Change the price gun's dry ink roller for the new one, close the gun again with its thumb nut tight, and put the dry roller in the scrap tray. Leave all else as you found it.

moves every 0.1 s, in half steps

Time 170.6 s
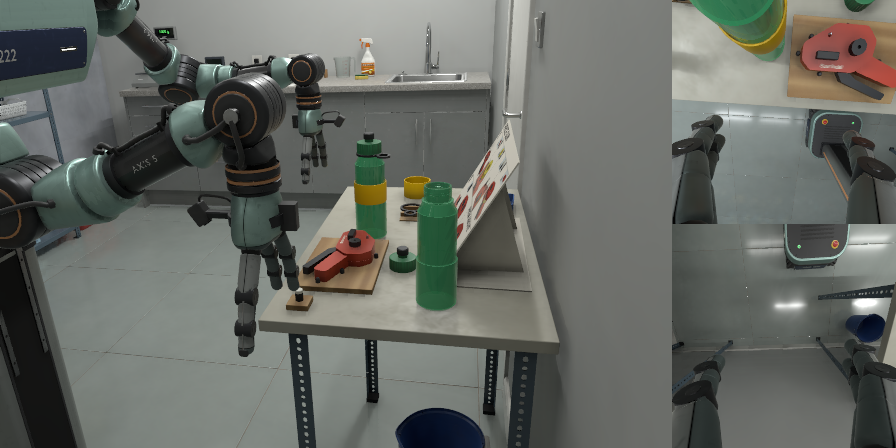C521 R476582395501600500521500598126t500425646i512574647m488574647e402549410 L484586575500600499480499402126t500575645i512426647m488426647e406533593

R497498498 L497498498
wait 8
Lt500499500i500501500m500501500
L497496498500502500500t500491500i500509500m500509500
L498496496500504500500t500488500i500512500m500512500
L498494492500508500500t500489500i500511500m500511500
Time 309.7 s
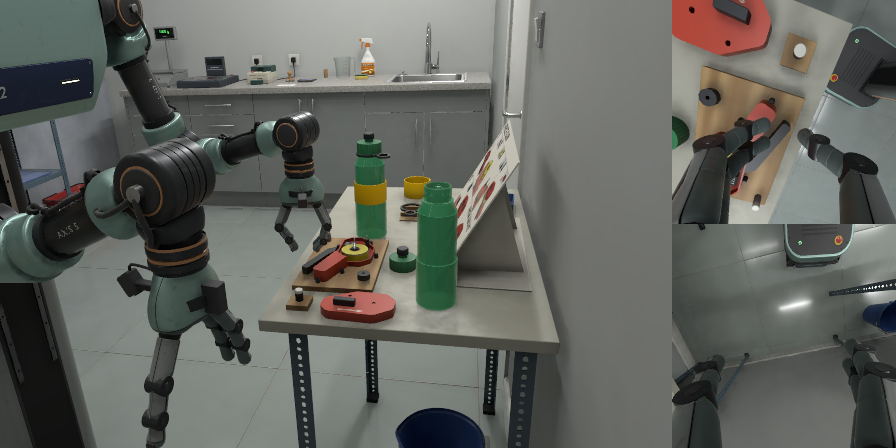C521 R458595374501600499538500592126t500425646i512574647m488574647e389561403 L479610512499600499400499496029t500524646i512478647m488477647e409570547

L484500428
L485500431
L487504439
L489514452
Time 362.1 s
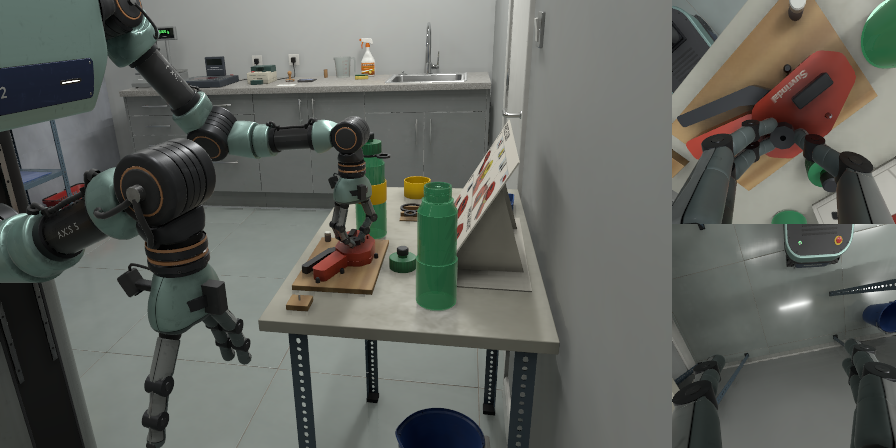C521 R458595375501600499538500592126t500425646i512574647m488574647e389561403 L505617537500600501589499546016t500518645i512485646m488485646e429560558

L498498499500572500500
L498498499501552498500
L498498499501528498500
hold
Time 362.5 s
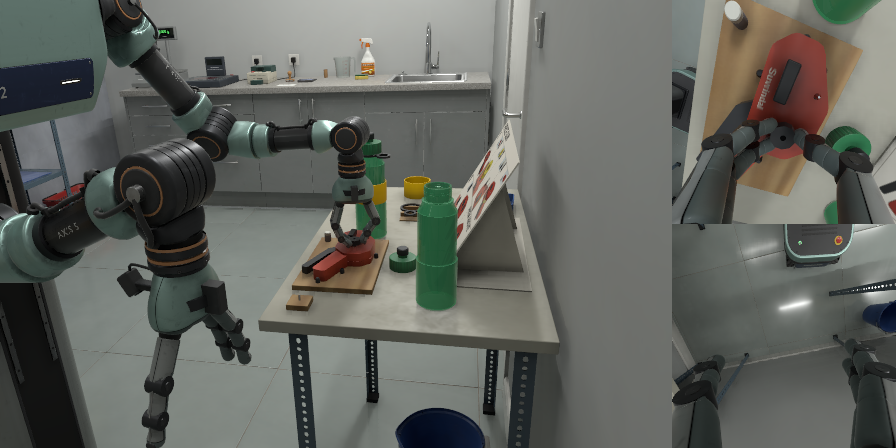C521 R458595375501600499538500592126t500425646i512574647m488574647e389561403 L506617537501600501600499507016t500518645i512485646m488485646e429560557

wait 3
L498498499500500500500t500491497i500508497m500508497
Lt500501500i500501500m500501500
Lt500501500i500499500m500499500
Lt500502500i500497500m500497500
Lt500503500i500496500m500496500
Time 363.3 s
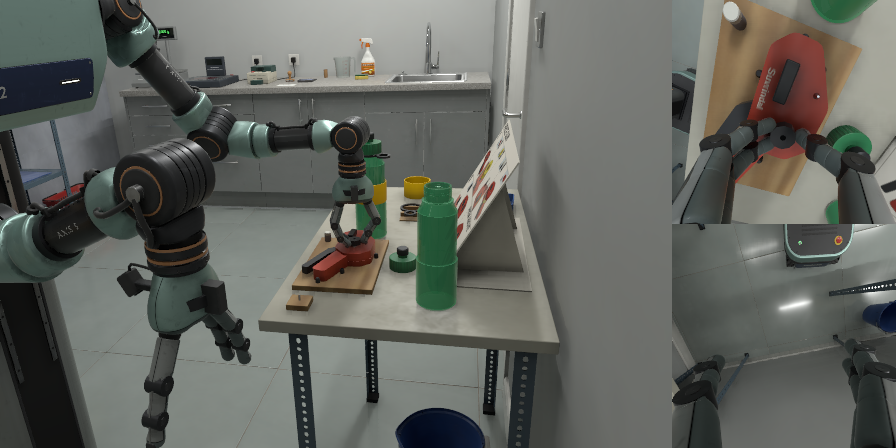C521 R458595375501600499538500592126t500425646i512574647m488574647e389561403 L506617537501600501600499506021t500521645i512483646m488482647e429560557

hold
Li500497500m500497500
Lt500499500m500499500
L497496501500488500500t500499500i500498500m500498500
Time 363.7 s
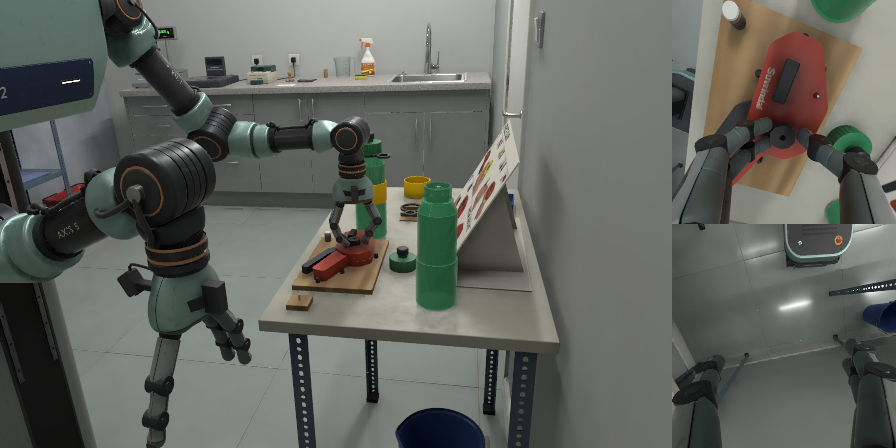C521 R458595374501600499538500592126t500425646i512574647m488574647e389561403 L506617537501600501600499508026t500522645i512479646m488479647e429560557

L497496501500468500500t500501500i500498500m500498500
L497496501500442500500
L497498501500418500500
L497498501500402500500
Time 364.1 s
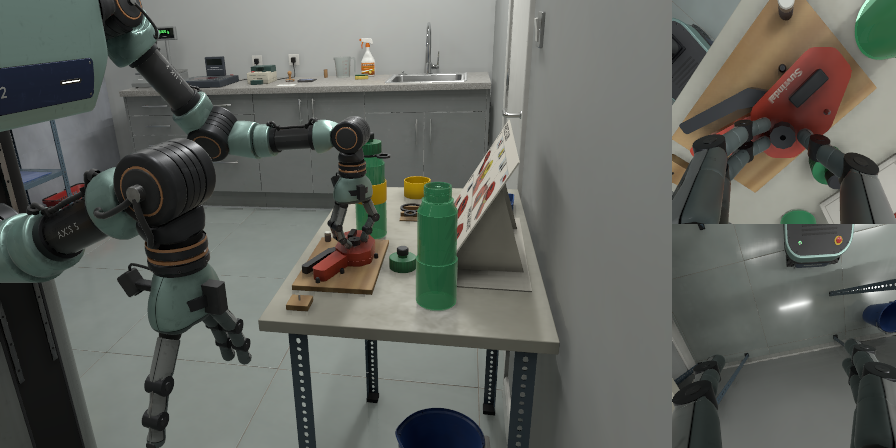C521 R458595375501600499538500592126t500425646i512574647m488574647e389561403 L505617537500600501584499555029t500523645i512478646m488478647e429559557

L497498501500396500500
L497498501501396498500
L497498501501396498500
L497496498500396500500
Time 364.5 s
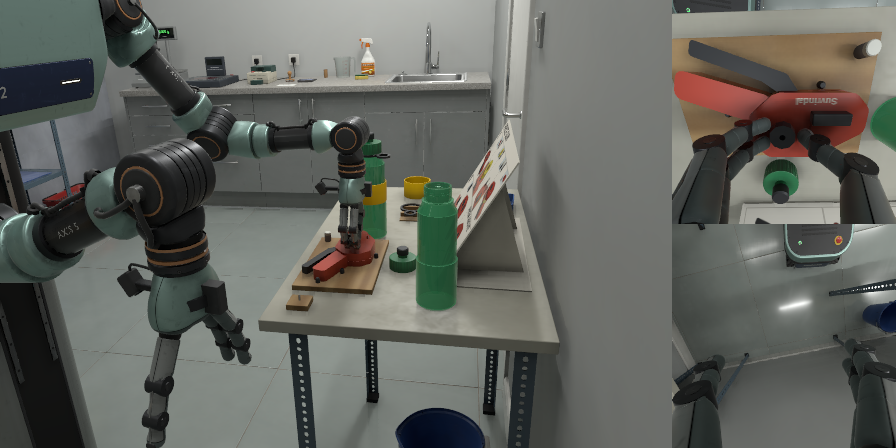C521 R458595375501600499538500592126t500425646i512574647m488574647e389561403 L505617537500600501520499598029t500523645i512478646m488477647e429560558

L497496498500396500500
L498498499500398500500
L497498501498398499500
L496496500498396499500
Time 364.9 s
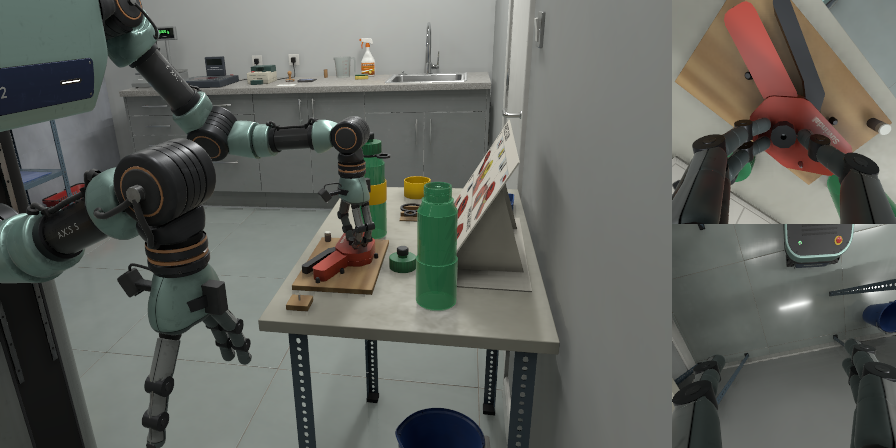C521 R458595374501600499538500592126t500425646i512574647m488574647e389561403 L505617536499600500445499583029t500523645i512478646m488477647e429559558

L496496500500398500500
L497498501500398500500
L498498499500396500500
L497498498500398500500
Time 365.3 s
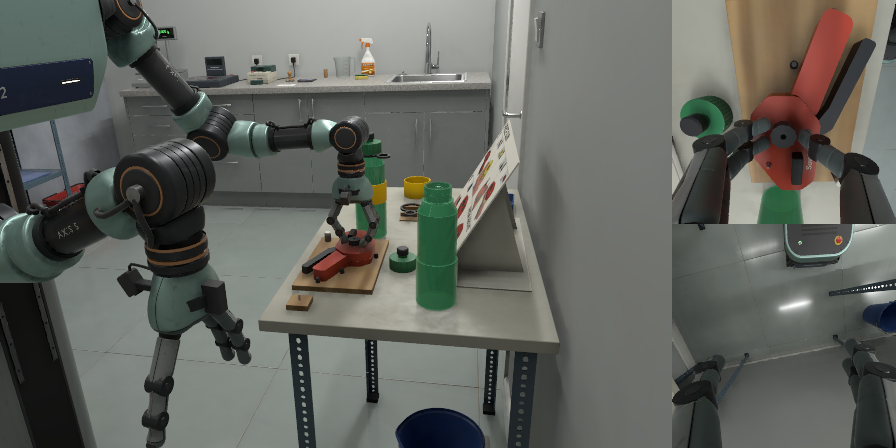C521 R458595375501600499538500592126t500425646i512574647m488574647e389561403 L506617536499600499402499520029t500523645i512478646m488477647e429559558

L497498498500398500500
L498498499500396500500
L498496499500396500500
L499496497500398500500
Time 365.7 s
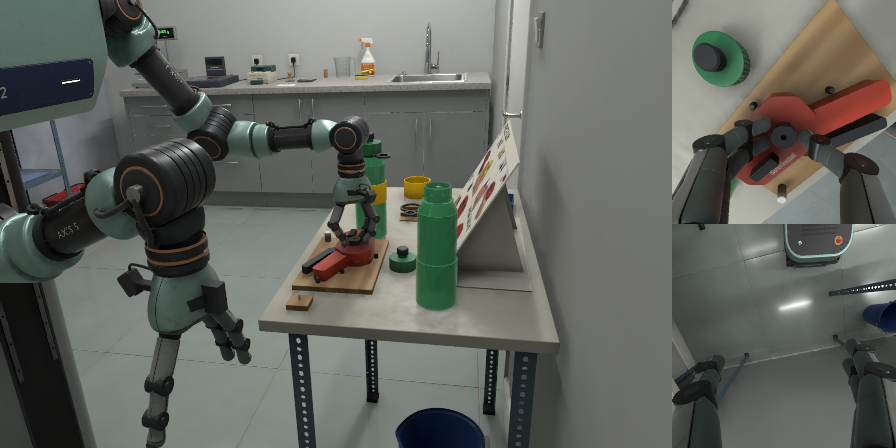C521 R458595375501600499538500592126t500425646i512574647m488574647e389561403 L506617536500600499417499445029t500523645i512478646m488477647e429560558

L498498499500396500500
L498498499500398500500
L497496498500396500500
L497496498501398498500
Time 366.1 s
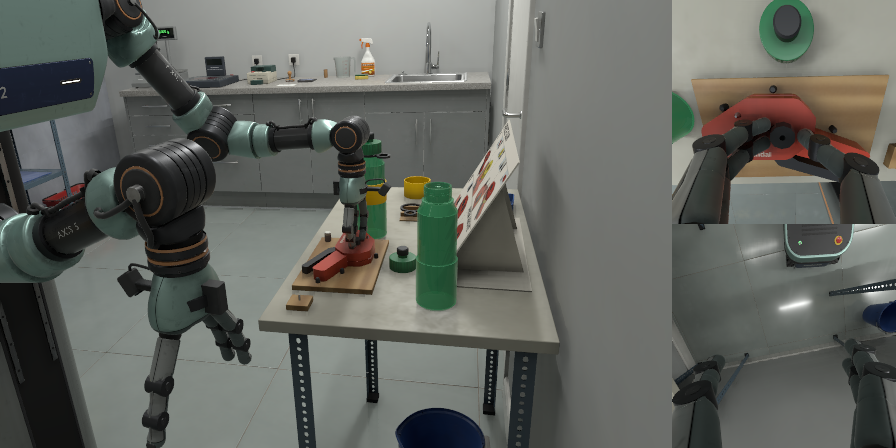C521 R458595375501600499538500592126t500425646i512574647m488574647e389561403 L507617536500600499480499402029t500523645i512478646m488478647e429560558

L498498499500398500500
L500498500500396500500
L500498500500396500500
L497498501500410500500
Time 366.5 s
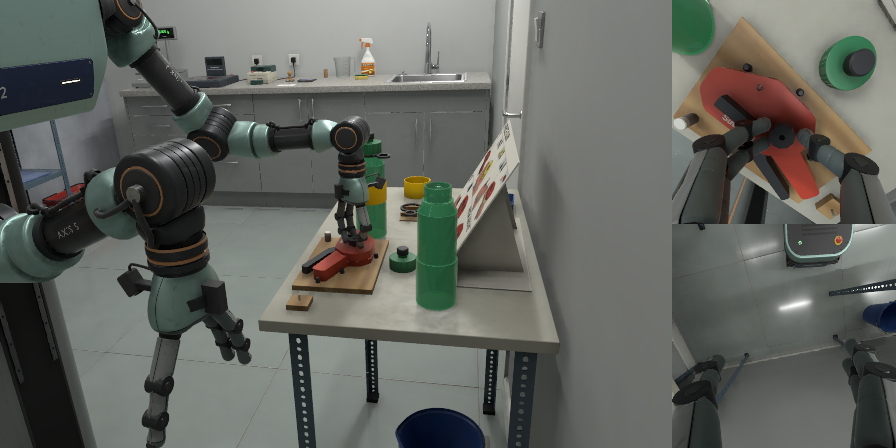C521 R458595375501600499538500592126t500425646i512574647m488574647e389561403 L507617537501600499554499416029t500523645i512478646m488478647e429560557

L497498501500428500500
L497498501500456500500
L497496501500480500500
hold
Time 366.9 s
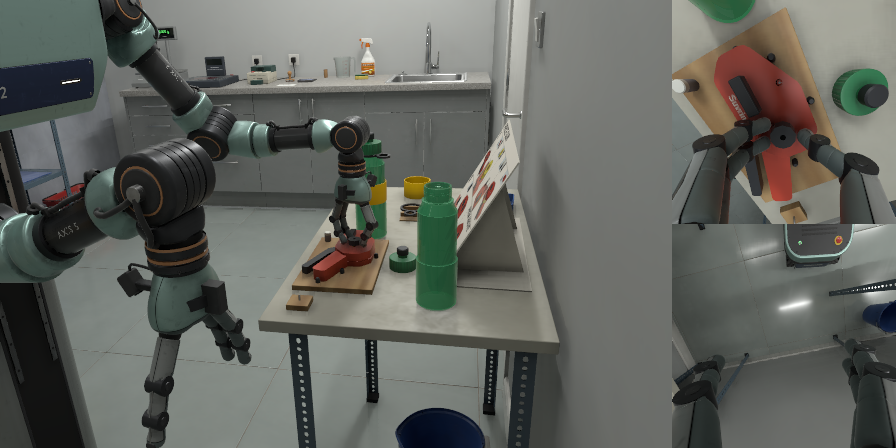C521 R458595375501600499538500592126t500425646i512574647m488574647e389561403 L506617537501600500575499434029t500523645i512478646m488477647e429559558

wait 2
Lt500496500i500505500m500505500
hold
Lt500496500m500505500
Lt500496500i500505500m500505500
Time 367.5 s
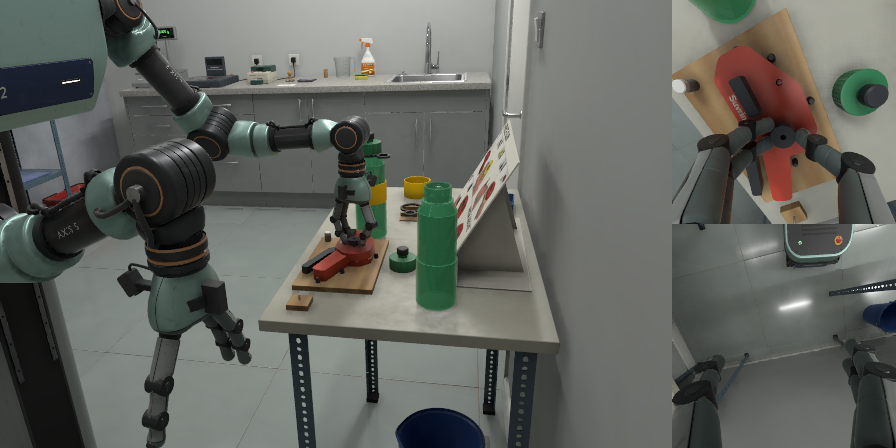C521 R458595375501600499538500592126t500425646i512574647m488574647e389561403 L506617537501600500575499434021t500520645i512482647m488482647e429559558

Lt500501500i500505500m500505500
Lt500499500i500501500m500501500
Lt500490496i500506497m500507497
Lt500480492i500513495m500514494
Lt500474488i500518492m500519492
Lt500476489
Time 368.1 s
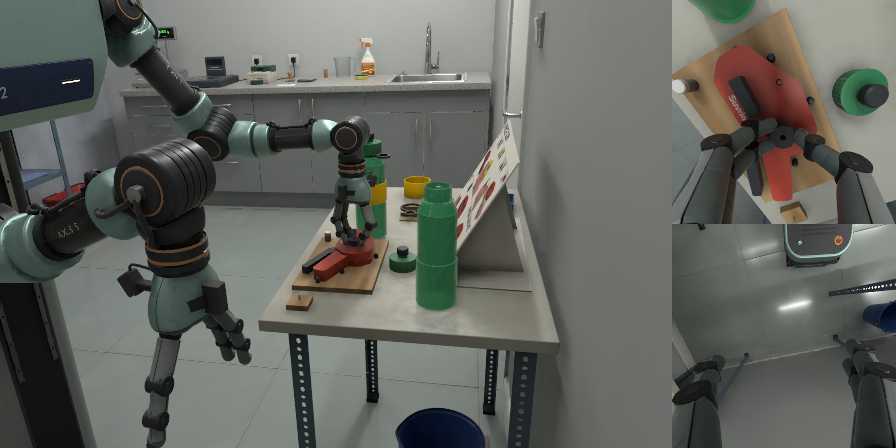C521 R458595374501600499538500592126t500425646i512574647m488574647e389561403 L506617537501600500575499434016t500517645i512484646m488484646e429559558

Li500518493m500519492
Lt500477489
L498498499501510498500
L497498498501528498500
L497496498500552500500
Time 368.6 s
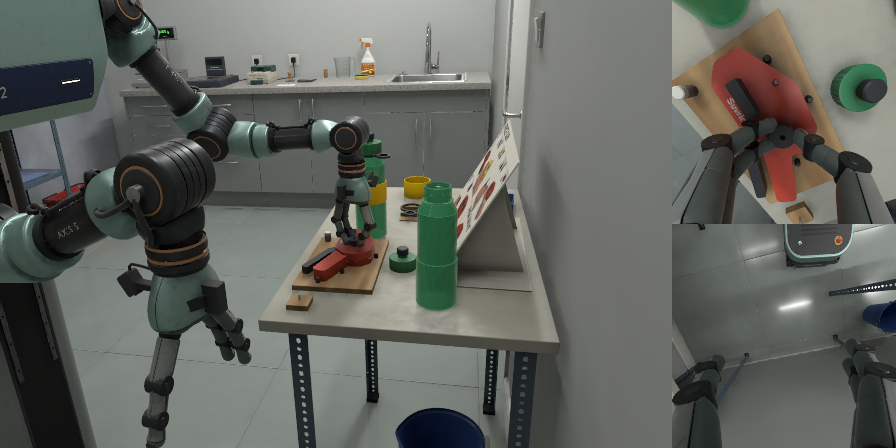C521 R458595375501600499538500592126t500425646i512574647m488574647e389561403 L506617537501600500569499427016t500517645i512485646m488484646e429560558

L498498499500574500500
L498498499500586500500
L497496501500588500500
L497498501500590500500
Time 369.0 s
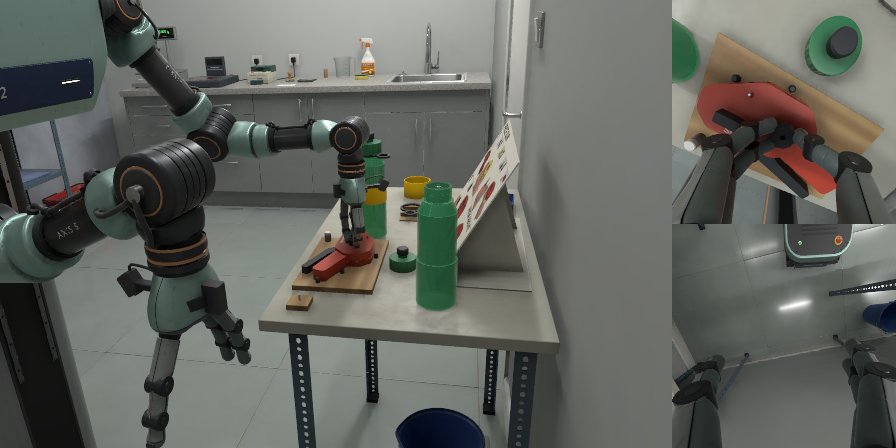C521 R458595374501600499538500592126t500425646i512574647m488574647e389561403 L507617537501600500515499401016t500517645i512485646m488484646e429560557

L497498501500592500500
L497496501500590500500
L497496501500590500500
L497496501500590500500
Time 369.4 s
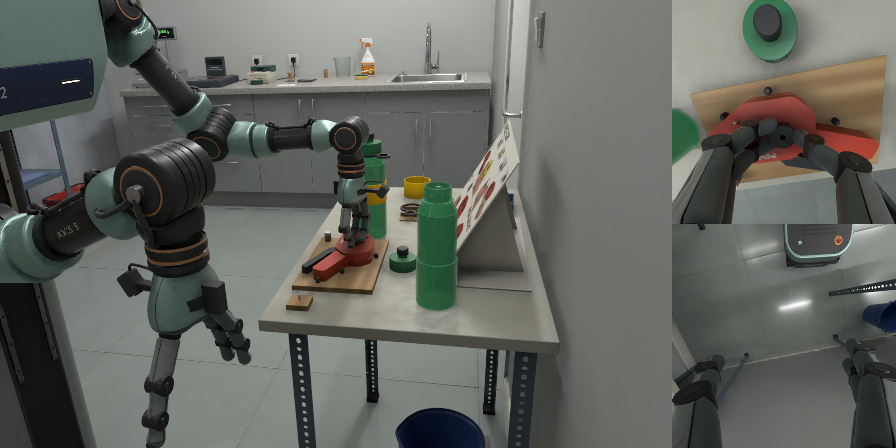C521 R458595374501600499538500592126t500425646i512574647m488574647e389561403 L507617536500600499448499415016t500517645i512485646m488484646e429560557

L497496501500590500500
L497496501500590500500
L498496499500590500500
L500496500500592500500
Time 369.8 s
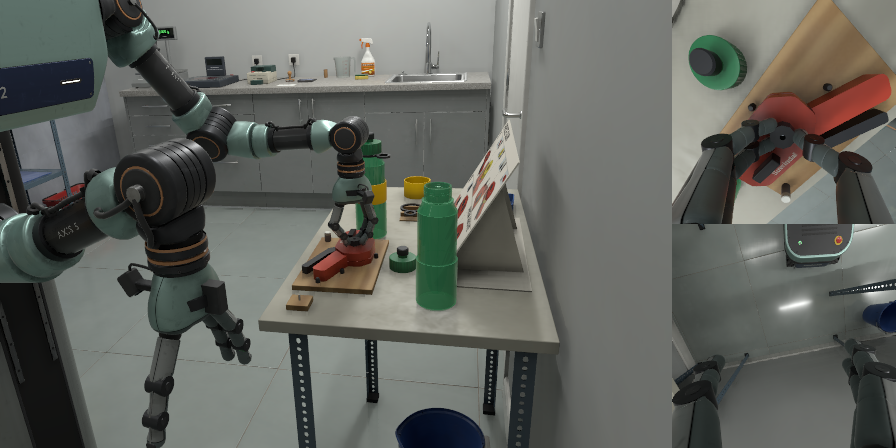C521 R458595375501600499538500592126t500425646i512574647m488574647e389561403 L506617535500600500405499467016t500517645i512485646m488484646e428560558

L500496500500590500500
L499496502500590500500
L497496501500590500500
L497496501500590500500
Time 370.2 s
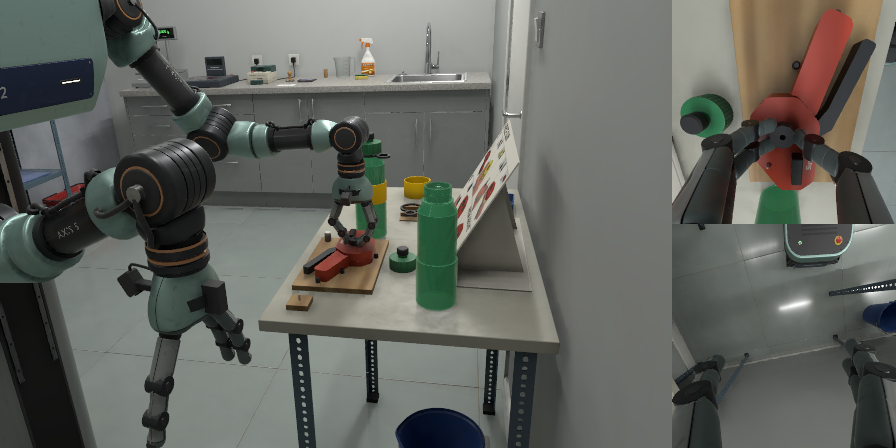C521 R458595375501600499538500592126t500425646i512574647m488574647e389561403 L506617535499600500406499535016t500517645i512485646m488484646e429560558

L497496501500590500500
L497496501500592500500
L498496499500590500500
L498498499500590500500
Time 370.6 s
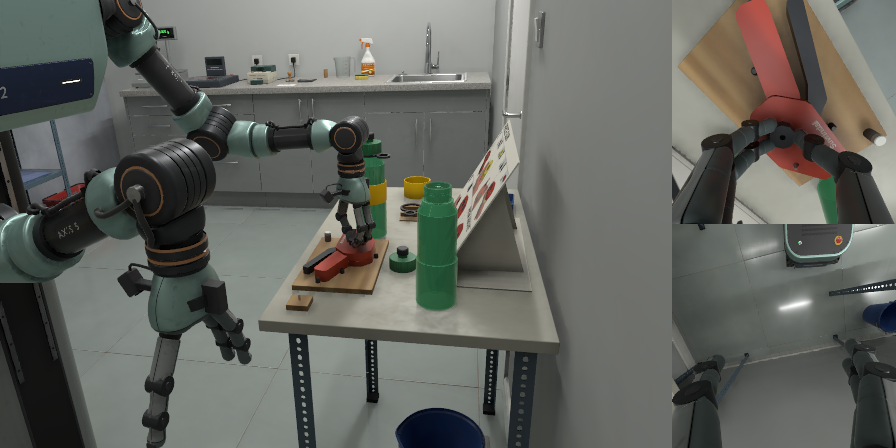C521 R458595375501600499538500592126t500425646i512574647m488574647e389561403 L505617536499600500449500586016t500517645i512485646m488484646e429559558

L498498499502592501500
L498498499502590501500
L498498499500590500500
L498498499500590500500
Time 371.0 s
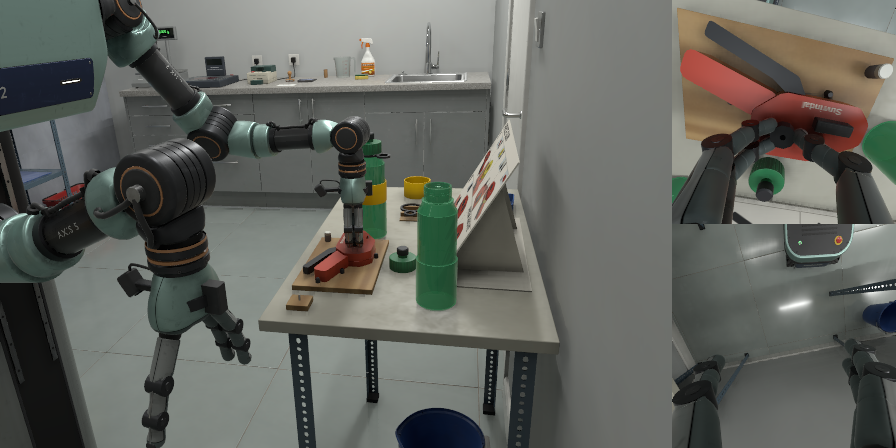C521 R458595374501600499538500592126t500425646i512574647m488574647e389561403 L505617536499600501516499599016t500517645i512485646m488484646e429559558

L497498501500588500500
L497498501500588500500
L497498501500592500500
L497498501500592500500
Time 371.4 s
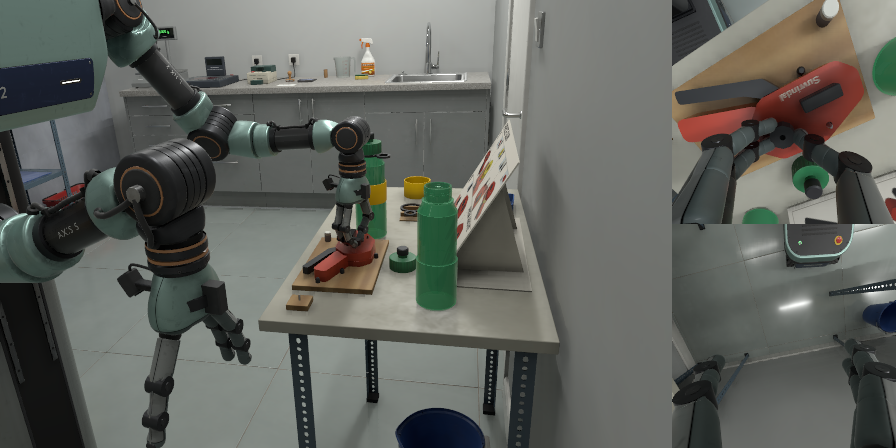C521 R458595374501600499538500592126t500425646i512574647m488574647e389561403 L505617537500600501575500566016t500517645i512485646m488484646e429559558

L496498500501588498500
L497496498501580498500
L498496499500564500500
L498496499500538500500
